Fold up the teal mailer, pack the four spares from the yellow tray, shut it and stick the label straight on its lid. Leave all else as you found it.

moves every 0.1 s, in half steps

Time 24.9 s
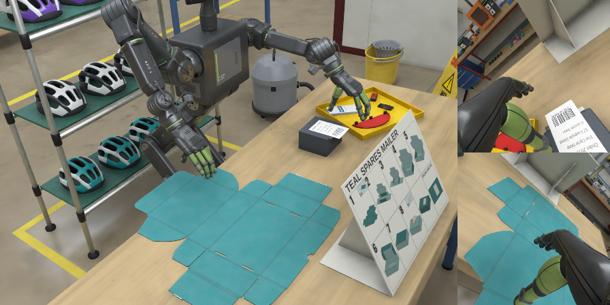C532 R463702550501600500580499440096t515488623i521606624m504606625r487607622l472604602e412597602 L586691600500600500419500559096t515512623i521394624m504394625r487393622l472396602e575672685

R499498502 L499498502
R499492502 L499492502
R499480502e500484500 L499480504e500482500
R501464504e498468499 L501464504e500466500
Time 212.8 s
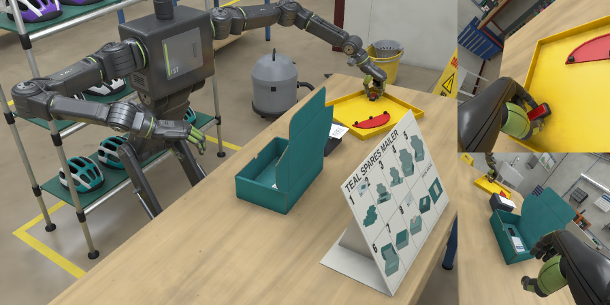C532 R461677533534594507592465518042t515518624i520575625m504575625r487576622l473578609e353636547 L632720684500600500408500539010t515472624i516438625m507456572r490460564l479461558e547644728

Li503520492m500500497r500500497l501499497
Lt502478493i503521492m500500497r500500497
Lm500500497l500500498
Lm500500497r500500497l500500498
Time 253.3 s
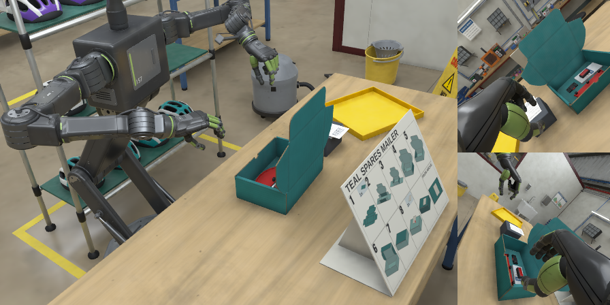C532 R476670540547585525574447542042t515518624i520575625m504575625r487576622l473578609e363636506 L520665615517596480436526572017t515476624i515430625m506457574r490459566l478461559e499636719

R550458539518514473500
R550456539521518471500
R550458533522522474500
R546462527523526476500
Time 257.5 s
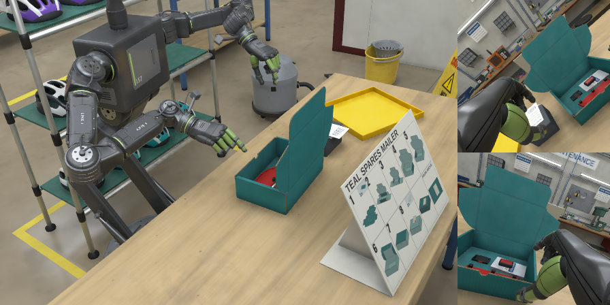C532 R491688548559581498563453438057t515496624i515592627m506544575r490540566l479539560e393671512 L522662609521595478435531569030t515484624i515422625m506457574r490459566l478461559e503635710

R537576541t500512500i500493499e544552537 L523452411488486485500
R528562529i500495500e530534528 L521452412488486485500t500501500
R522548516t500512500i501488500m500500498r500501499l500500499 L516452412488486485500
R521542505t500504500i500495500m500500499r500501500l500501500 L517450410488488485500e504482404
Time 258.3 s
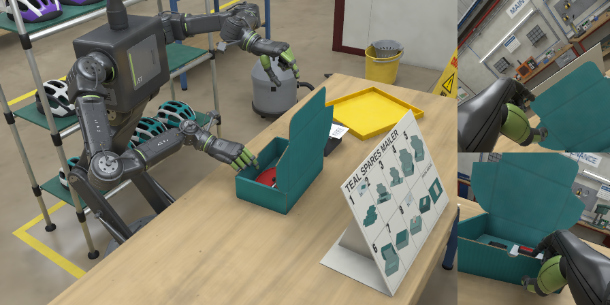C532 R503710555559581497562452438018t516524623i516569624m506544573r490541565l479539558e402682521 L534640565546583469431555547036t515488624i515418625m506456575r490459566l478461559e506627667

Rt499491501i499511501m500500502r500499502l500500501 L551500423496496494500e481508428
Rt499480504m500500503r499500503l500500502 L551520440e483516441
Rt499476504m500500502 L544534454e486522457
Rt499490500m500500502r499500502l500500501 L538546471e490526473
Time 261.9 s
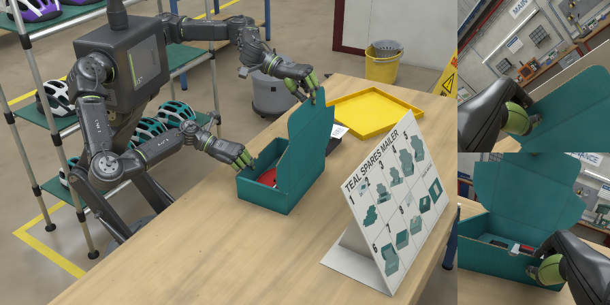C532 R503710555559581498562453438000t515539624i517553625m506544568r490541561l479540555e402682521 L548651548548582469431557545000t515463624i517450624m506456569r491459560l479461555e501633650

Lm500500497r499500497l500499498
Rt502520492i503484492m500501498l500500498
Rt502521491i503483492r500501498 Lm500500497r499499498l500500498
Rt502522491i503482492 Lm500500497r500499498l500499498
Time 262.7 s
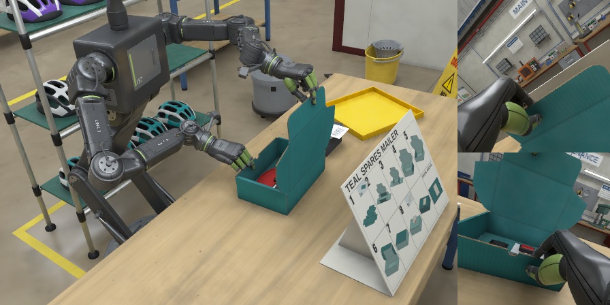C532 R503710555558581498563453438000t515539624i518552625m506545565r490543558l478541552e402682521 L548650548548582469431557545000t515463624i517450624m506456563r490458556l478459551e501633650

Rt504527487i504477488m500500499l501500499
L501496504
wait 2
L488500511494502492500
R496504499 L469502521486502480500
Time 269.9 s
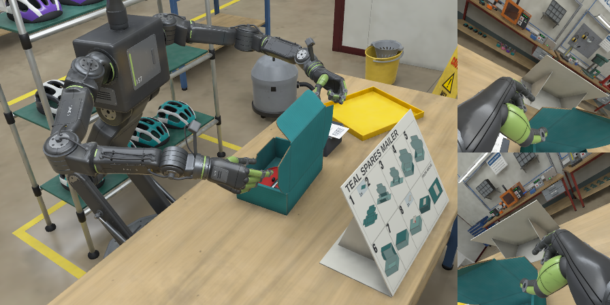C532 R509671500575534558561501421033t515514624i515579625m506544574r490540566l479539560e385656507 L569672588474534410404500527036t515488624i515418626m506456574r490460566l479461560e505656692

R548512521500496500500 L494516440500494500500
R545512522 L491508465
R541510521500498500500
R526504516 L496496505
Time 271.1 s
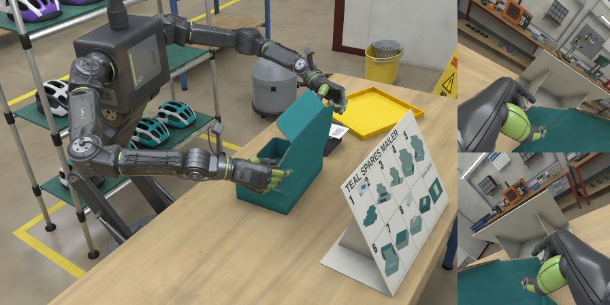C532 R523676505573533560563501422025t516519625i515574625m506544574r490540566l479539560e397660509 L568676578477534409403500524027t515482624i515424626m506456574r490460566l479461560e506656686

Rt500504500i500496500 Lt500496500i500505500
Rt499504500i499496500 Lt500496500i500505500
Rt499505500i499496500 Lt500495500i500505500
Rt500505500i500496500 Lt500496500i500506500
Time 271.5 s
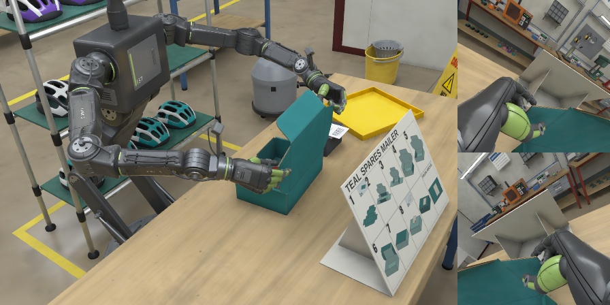C532 R523676505573533560563501422018t515524625i515569625m506544574r490540566l479539560e397660509 L568676578477534409403500524020t515478625i515430626m506456574r490460566l479461560e506656686

Rt500505500i500495500 Lt500495500i500506500
Rt500505500i500495500 Lt500495500i500506500
Rt500505500i500495500 Lt500495500i500506500
Rt500505500i501495500 Lt500495500i500506500
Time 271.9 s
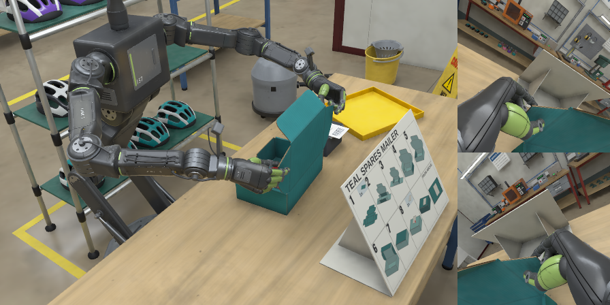C532 R523676505573533560563501422009t515530625i515564625m506544574r490540566l479539560e397660509 L568676578477534409403500524011t515472625i516437626m506456574r490460566l479461560e506656686

Rt500505500i501495500 Lt500495500i501506500
Rt500505500i501495500 Lt500495500i501506500
Rt500505500i500495500 Lt500495500i501506500
Rt500505500i500495500 Lt499495500i500506500
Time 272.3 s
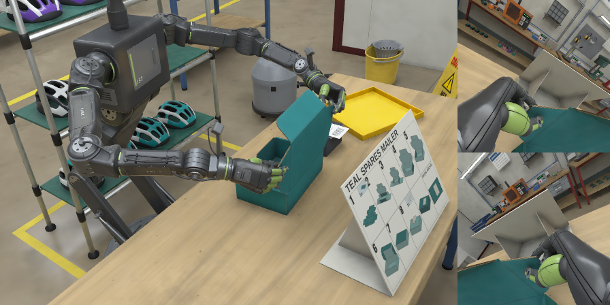C532 R523676505573533560563501422000t515536625i516558626m506544574r490540566l479539560e397660509 L568676578477534409403500524001t515466625i516444626m506456574r490460566l479461560e506656686

Rt499505500i500495500 Lt499495500i500505500
Rt500505500i501495500 Lt500494499i500504499
Rt500503499i501497499 Lt500497499
Rt501509496i502491496m500500499r500500498l500500498 Lt501492497i501508497m500500499r500500499l500499499
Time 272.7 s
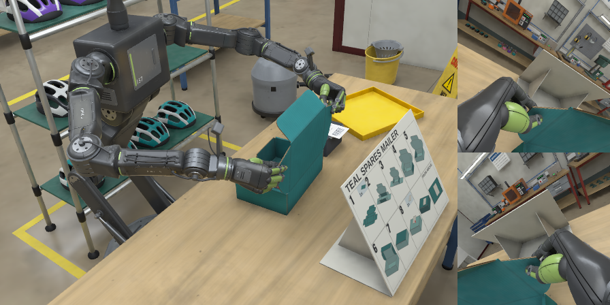C532 R523676505573533560563501422000t515539625i516555626m506544574r490540566l479539560e397660509 L568676578477534409403500524000t515464625i516448626m506456574r490460566l479461560e506656686

Rt502515493i503485493m500500497r500500497l501500497 Lt501485495i502513495m500500497r500500497l500500498
Rt502517493i503484493 Lt502479492i503516493l501500497
Rm500500497r500500497l501501497 Li502514494m500500497r500500497l501500497
Rt501515494m500500497r500500497 Lt502480493i502512495m500500497r500500497
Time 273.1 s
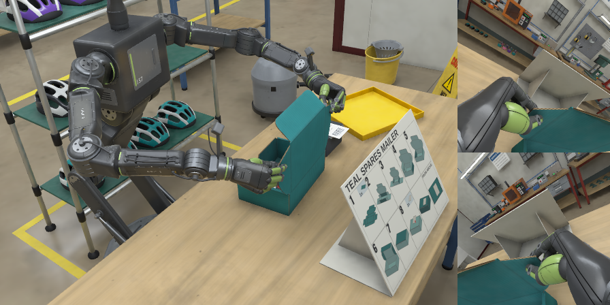C532 R523676505573533560563501422000t516541624i521553625m506544571r490540563l479539557e397660509 L568676577477534409403500525000t515465625i519452625m506456571r490460563l479461557e506656686

Rm500500497l501500498 Lm500500497r500500497l501500497
Rm500500497r500500497l500500498 L497496501m500500497r500500497l500500498
hold
Rt501515495i498484493m500500497r500501497l500500498 Lt502479492i495512494m500500497r500499497l500499498
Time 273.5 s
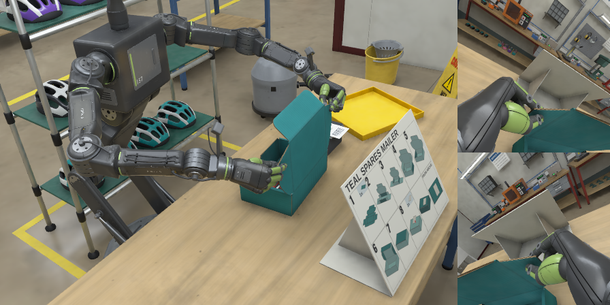C532 R523676505573533560563501422000t517541624i521553625m506544567r490540560l479540554e397660509 L568676578477534409403499524000t517465625i525454624m506456567r491460560l479461554e506656686

hold
Rt502515494m500500497r500501498l500501498
Lt505479493i501510496m500500497r499499498l500499499
R498498506
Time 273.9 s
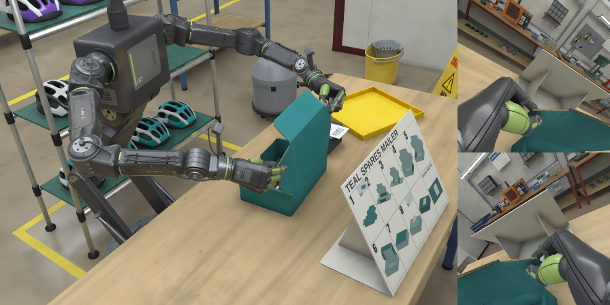C532 R523676505573533560563501422000t515541624i516553625m507544564r490541557l478541552e397660509 L568676577477534409403500525000t514465625i517452624m506456564r490459557l479459552e506656686

Rt504515494i503485494m500501498r500501499l500501499
L497496503m500499499r500499499l500499499
L497496503
Ri501484493r499501499
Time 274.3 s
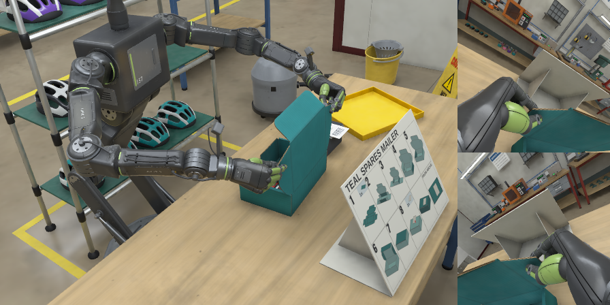C532 R523676505573533560563501422000t516541624i519553625m507545562r490542557l478541551e397660509 L568676577477534409403500524000t514464625i517451625m506455562r490458556l478458551e506656686

hold
R499496504
Le496516494
Le493528491
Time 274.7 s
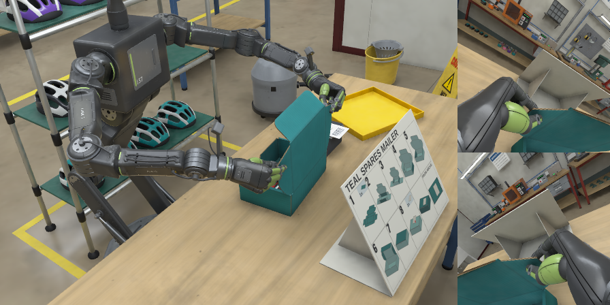C532 R523676505573533560563501422000t515541624i516553625m507545562r490542556l478541551e397660509 L568676577477534409403500525000t514464625i517451625m506455562r490458556l478458551e506657686

Lt506480492r500499500e491530490
Le491530488
L497498503501498498500e491528490
R495500502499508502500 L497498503501490498500e495512502
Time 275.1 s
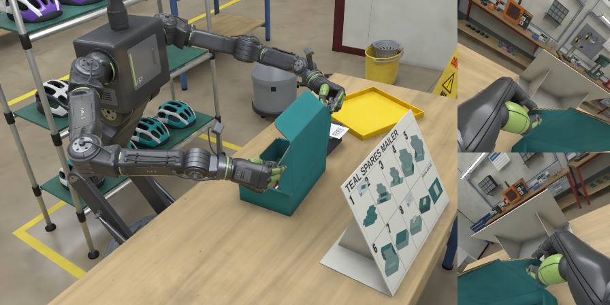C532 R523676505573534559562501422000t515541624i516553625m507545562r490542556l478541551e397660509 L568676577478535409403500523000t515464625i517451625m506455562r490457556l478458551e504663685

R491498507499514502500 L492498504500484500500
R489500513500516500500 L489500507500482500500
R491500514500516500500e490524505 L485498505498482499500
R492500512500520500500e493544513 L482498502498480499500e490530505
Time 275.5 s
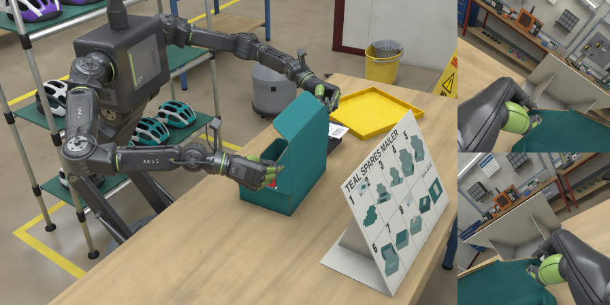C532 R521676506580534550552501415000t515541624i517553625m507545562r490542556l478541551e394659508 L566676578490534407401500510000t515463624i517451625m506455562r490457556l478458551e504662689

R493500513500526500500e498558518 L483498500500476500500e481550493
R492500516500528500500 L483498500500472500500e476562485
R491500525501532498500 L477500500500466500500e470568477
R489500530501536498500 L470498500498464499500
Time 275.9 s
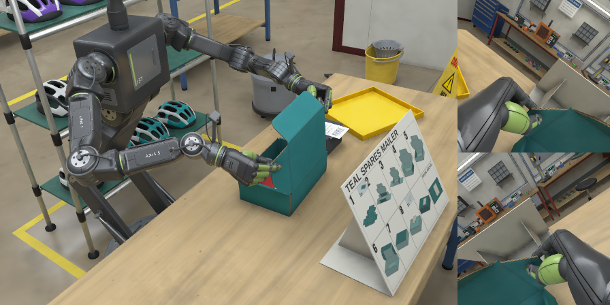C532 R519676508588534533535501406000t515542623i517554625m507545562r490542556l478541551e393671513 L563676579508535407400500491000t515463624i517451625m506455562r490457556l478458551e499674688

R488500534500536500500 L468498499498464499500t507480492
R491500537500534500500t505513495i503484493 L466498494498464499500
R494500540500532500500 L464500489500466500500
R499502544500530500500 L463500485500468500500
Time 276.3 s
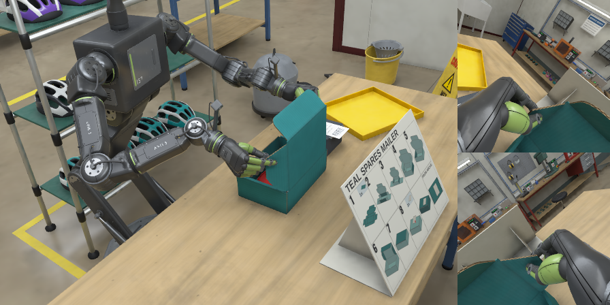C532 R517676514594534506506501400000t517542623i519555626m507545562r490542556l478541551e398682520 L557676579536534413407501462000t516462624i517450625m506455562r490457556l478458551e493685679

R503500546500528500500 L461500478500472500500
R509500548500526500500 L463500474500474500500e479512440
R513500547500522500500 L463500472499478502500e480506442
R514502545500518500500t502511496i500482492 L465504473499482502500t503481493i503515494e481504447
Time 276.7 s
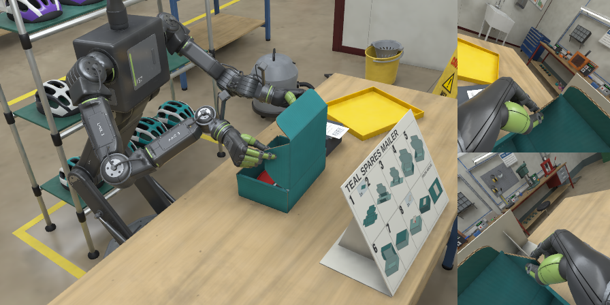C532 R517676521594533489488501401000t518542623i519555626m507545562r490542556l478541551e408688528 L552676575551534421416501446000t519462624i516448626m506455562r490457556l478458551e488689667

R511508540500514500500 L466508475499486502500
R502514537499510502500 L466514484499490502500t501482493
R487526536501504503500e505514515 L462524495501496503500
R479534535503500503500e487516508 L459534502
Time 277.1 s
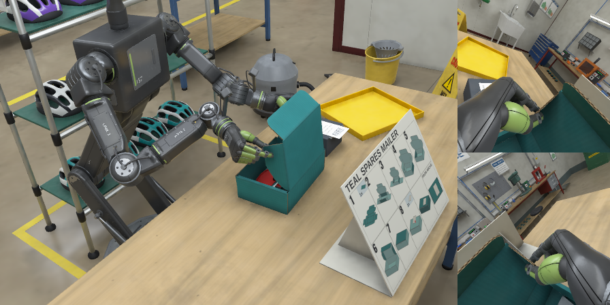C532 R515679527592532479478500403000t518541624i516556626m507545562r490542556l478541551e413691533 L545678575560533427423501437000t518462624i517447626m506455562r490457556l478458551e484691662

R476540532e480520508 L459542507501504503500t501482493i503518493
R477544530e476520508 L463546508501504503500
R476548525501496503500e472520507 L469548510
R480550521e473516505 L475550510
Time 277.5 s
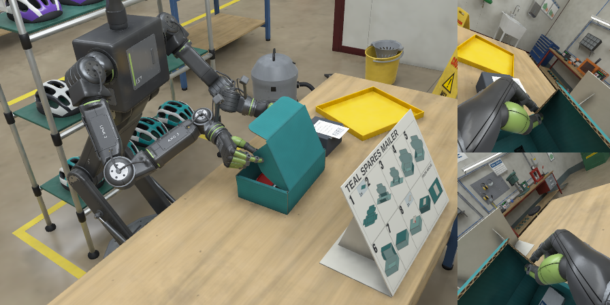C532 R510685531592532478477500403000t518541624i516556626m507545562r490542556l478541551e407695535 L539685578560532427423501436000t518462624i516447626m506455562r490457556l478458551e480696667

R483552517t499513495 L478552509
R487544512 L479542505
R495526509 L485524501t500482493
hold
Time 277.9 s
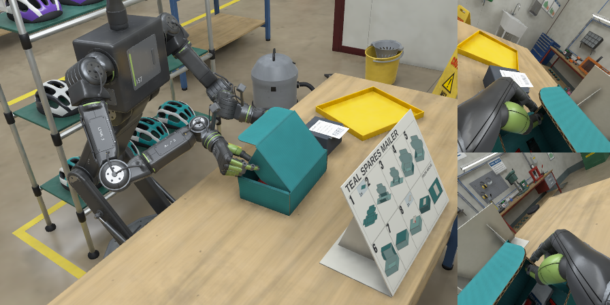C532 R506693532592532478477500403000t517541624i516555625m507545562r490542556l478541551e403697536 L536693580560533427422501437000t518462624i516448626m506455562r490457556l478458551e477700670

R502506507
hold
Lt500489496i502510496
Lt500498500i500502500
Lt500502500i500498500
L497502497t500505500i499498500
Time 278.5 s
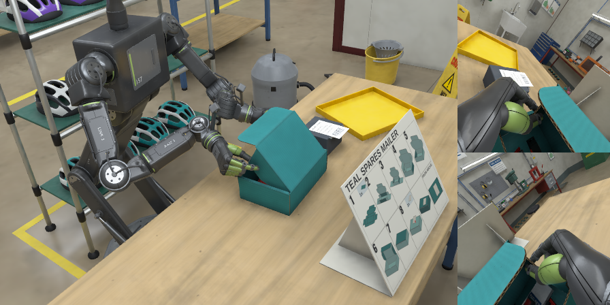C532 R506693532592532479477500403000t517541624i516555625m507545562r490542556l478541551e403697536 L536693580559533426422500437000t517463624i516445626m506455562r490457556l478458551e477700670

Lt500509500i499492500m500500502r500501501l500501501
Lt499517500i499481498r500502504
Lt498512500i499480497m500501507l500502505
Lt498507500i500484496m500503506r500501507l500501503
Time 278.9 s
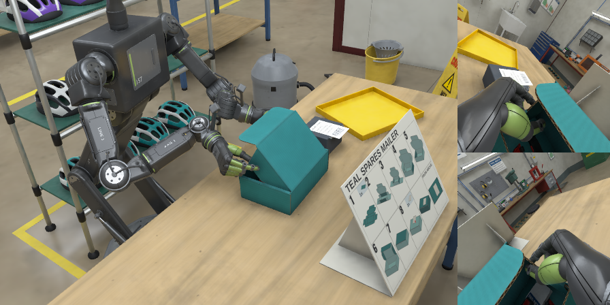C532 R506693532592532479477500403000t517541624i517555625m507545562r490542556l478541551e403697536 L536694579558534426422500438020t516477624i515428625m506455565r490459559l478460553e477700670

Rt499513495i503482492 Li500492497m500501508l501502504
Li500498499m500500505r500500504l501501504
L499498502i500505502m500499504r500500502
Li500507503r500500502
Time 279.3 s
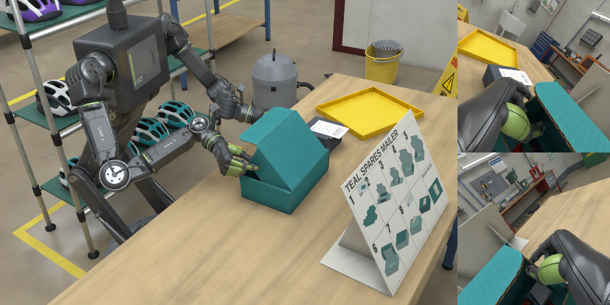C532 R506693532592532479478501403000t517540624i517554625m507545562r490542556l478541551e403697536 L536694579558534426421500438024t515478624i515421623m506457573r490459564l479461557e477700670

Li500507502m500500502l500500501
Li501507501l500500501
hold
Li501506500
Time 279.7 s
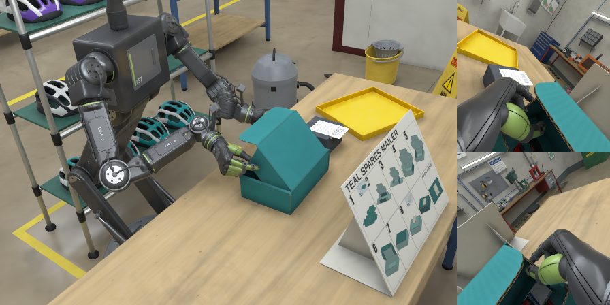C532 R506693532592532479478501403000t517540624i517554625m507545562r490542556l478541551e403697536 L536694580558534426422500438021t515478624i515427626m506457575r490459566l479461559e477700670

Li500505500
hold
hold
Li500503499
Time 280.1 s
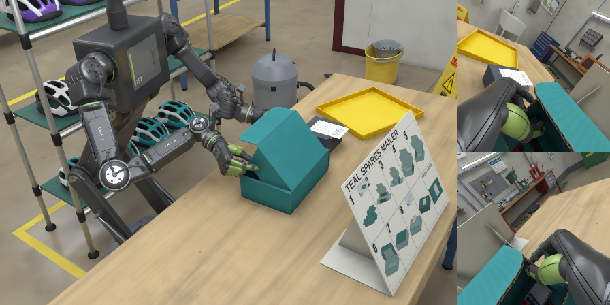C532 R506693532592532479478501403000t517540624i517554625m507545562r490542556l478541551e403697536 L536694579558534426421500438020t515478624i515429626m506457575r490459566l479461559e477700670

L485496512
L453496536e489512532
L440492555503502499500e490514552
L464486559512510496500
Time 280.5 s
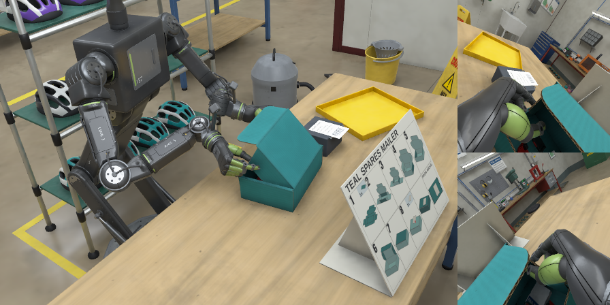C532 R507693533592532479478501402000t517540624i517553625m507545562r490542556l478541551e403697536 L528693586558534426421501439020t515478624i515430625m506457575r490459566l479461559e475702677

Rt499514495 L493482555521516495500i500501499
L513480553526520492500i500499500
L519482553526522492500i500497500
L521482554528522493500e534456578
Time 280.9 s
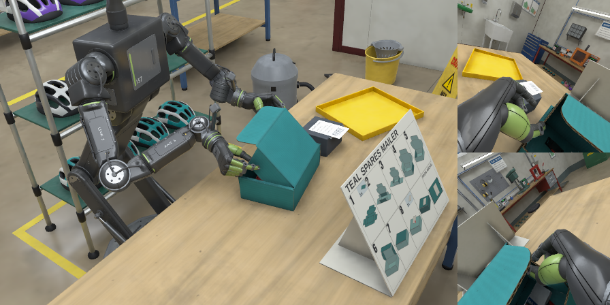C532 R507693533592533480478501402000t516540624i517553625m507545562r490542556l478541551e403697536 L529690598549545426414515452019t515478624i515430625m506457575r490459566l479461559e480698693

L519482549528522493500e532450573
L514480543526522492500e526450564
L511474534526520492500e526450552
L511468517529520491500
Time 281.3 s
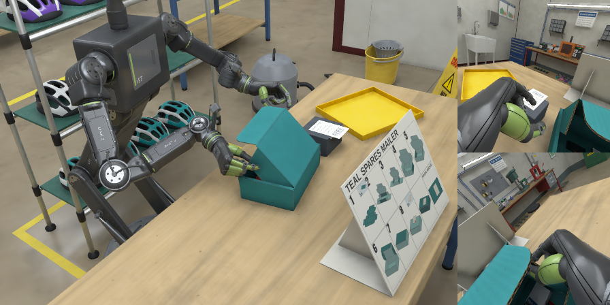C532 R507693533592533480478501402000t516540624i517553625m507545562r490542556l478541551e402697536 L532686607540558429409528471020t515478624i515429625m506457575r490459566l479461559e487687707

L512466502529522491500
L511466498528522493500
L509464499526522492500
L508462501526522492500
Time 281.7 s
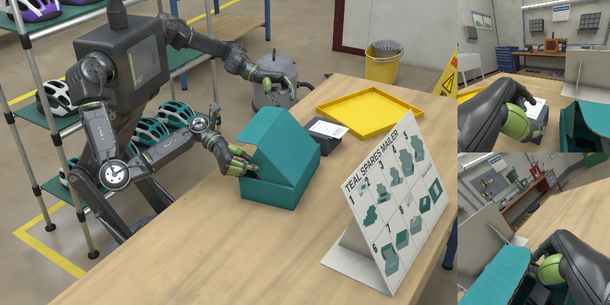C532 R507693533592533480478501402000t516540624i517553625m507545562r490542556l478541551e403697536 L535679608533570437408538494020t515478624i515429625m506457575r490459566l479461559e493676710

L509462499528522493500
L507462498528522493500
L507462498526522492500
L509464499527520490500
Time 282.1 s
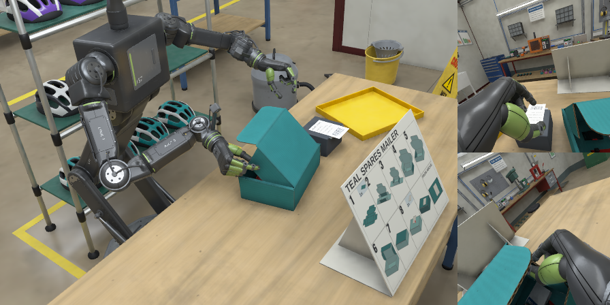C532 R507693533592533480478501402000t516540624i517553625m507545562r490542556l478541551e403697536 L537671608528581448411542518020t515478624i515429625m506457575r490459566l479461559e498666710

L504466489529520491500e523452489
L492468468528522493500
Rt498514495 L483468447528522493500
L475470438528522493500
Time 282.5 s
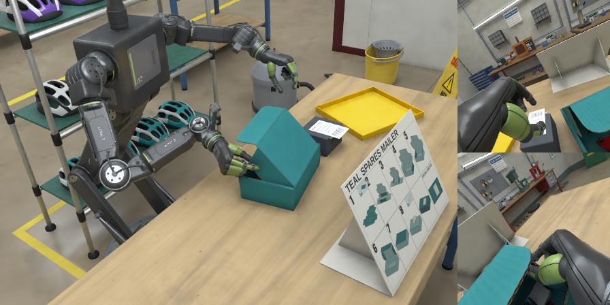C532 R507693533592533480478501402000t516540624i517553625m507545562r490542556l478541551e403697536 L537666603526588460417541538020t515478624i515429625m506457575r490459566l479461559e503657703

L474470436526522492500
L475472438526520492500
L479476450522516493500
L488486474512510496500
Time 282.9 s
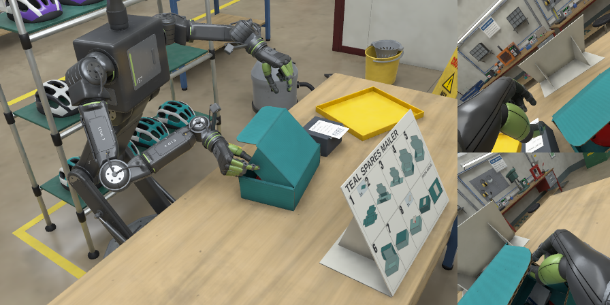C532 R507693533592533480478501402000t516540624i517553625m507545562r490542556l478541551e403697536 L531660589526594476428535560020t515478624i515429625m506457575r490459566l479461559e507649687

hold
hold
L499498502
hold
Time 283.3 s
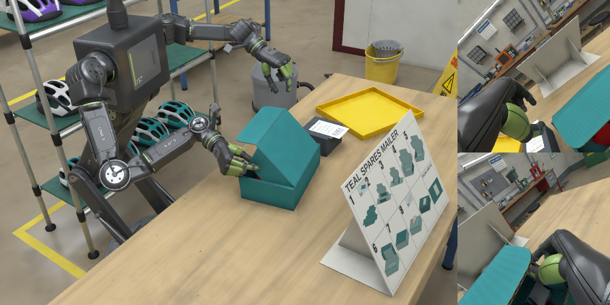C532 R507693533592533480478501402000t516540624i517553625m507545562r490542556l478541551e403697536 L531659588526594477429534562020t515478624i515429625m506457575r490459566l479461559e507649686

Li500499501
Lt500506501i500492502m499500507r500501502
Lt500518502i502481502m498493526r500502518l502504509
Lt500528500i504474500m497467545r497481547l500494534
Lt500528498i505475498m497443542r495447553l496465548
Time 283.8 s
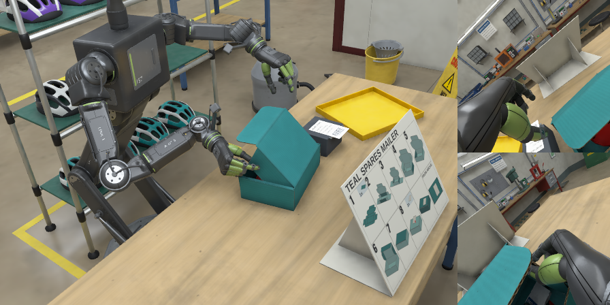C532 R507693533592533480478501402000t516540624i517553625m507545562r490542556l478541551e403697536 L531659588526594477429534562048t515493626i517411627m505450601r490461586l480465571e507649686

Lt500519497i504484497m496446524r495434536l490436534
Lm502471506r500450510l492443512
Li501497499m502486500r502480499l497467496
Lr502493498l501489496
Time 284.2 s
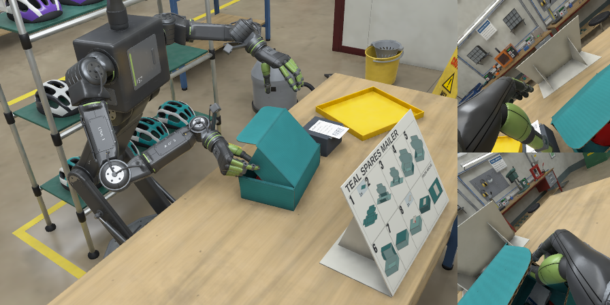C532 R507693533592533480478501402000t516540624i517553625m507545562r490542556l478541551e403697536 L531659588526594477429534562096t515512623i521396625m504399626r487397622l471402605e507649686

L489498488500496500500t500490502i500510501m500509500r500509500l501512504
L469500455502488501500t500484502i500512501m500511500r500511500l501509504
L451502428502482501500t500485501i500512500m500510499r500512500l500511504e496486403
L445502417501478503500t500490499i500509499m500511499r500511500l500504500e488480390
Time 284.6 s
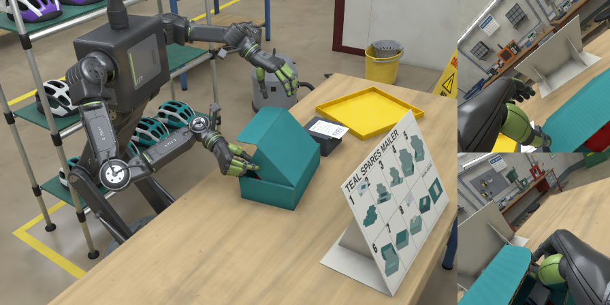C532 R507693533592533480478501402000t516540624i517553625m507545562r490542556l478541551e403697536 L525660579527594480424533556076t515498625i521408626m504406626r487406622l473411609e507647674

L445500417501478503500t500492500i500510500m500511500r500511500l500503500
L448504420502478501500t500498500i500501500m500504500r500506500l499498499
L456510427502482501500t500485499i500508500m500502500r500505500l499499498
L466518435500488500500t500497500i500504500m500504500r500503500l499497498
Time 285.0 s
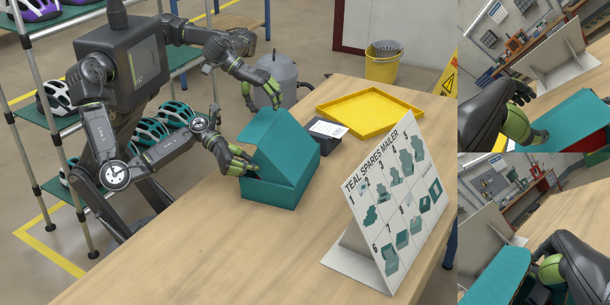C532 R507693533592533480479501402000t516540624i517553625m507545562r490542556l478541551e403698536 L515661561528595486416531544062t515491625i521414626m504414625r487416622l473416611e501645650

L476526447500492500500t500497500e471502445
L480534461t500498500i500502500m500501500l500500499e480494465
L485532476498500499500t500501500i500501500m500502500e490494481
L491530490497502497500m500501500e498498495
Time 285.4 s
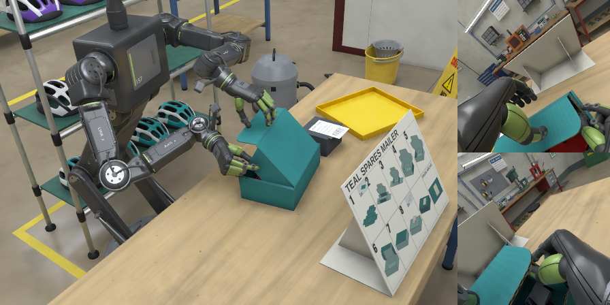C532 R507693533592533480479501402000t516540624i517553625m507545562r490542556l478541551e403697536 L510668552528595487414531541052t515485624i521420625m504417625r487418622l473416609e496644641

L496526501t500502500e503496503
L496524505497500497500e503496503
L496520505t500501500e501504503
Rt499515494 L497510503499500497500e500502500
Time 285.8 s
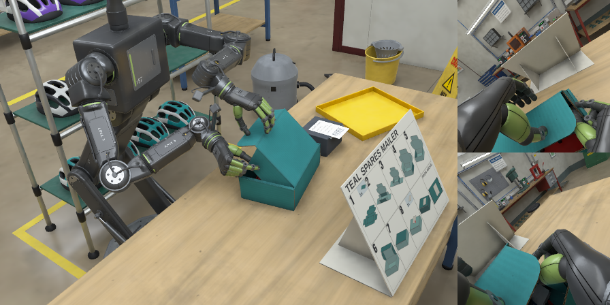C532 R507694533592533480479501402000t515540624i517553625m507545562r490542556l478541551e403698536 L509674551530594485415534540052t515486624i521420625m504419625r487418622l473416609e497644642

hold
Lt499502500
hold
hold
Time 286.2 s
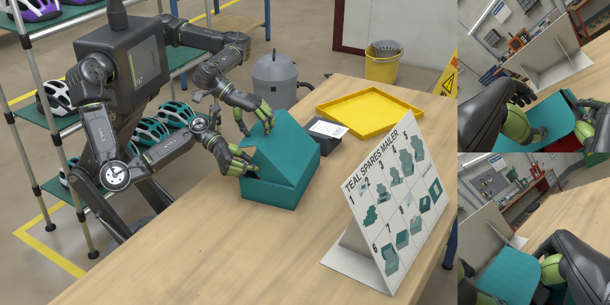C532 R507694533592533480479501402000t515540624i517553625m507545562r490542556l478541551e403698536 L509674551531594485415534540053t515487624i521420625m504419625r487418622l473416609e497644642

hold
L501500504
L502500505
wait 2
Rt500513495i502487495
R498496499t500506498i501494498
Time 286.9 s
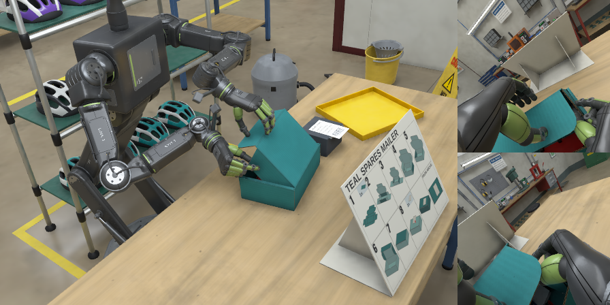C532 R507694533592533480479501402000t515540624i517553625m507545562r490542556l478541551e403698536 L510675551531594485415534540053t515488624i521420625m504419625r487418622l473416609e497644642

Rt500499500i500501500
R498496499t500497500i500503500
R496496501t500496500i500505500
R489496502t500486499i499515500m500499504r500500503l500500502
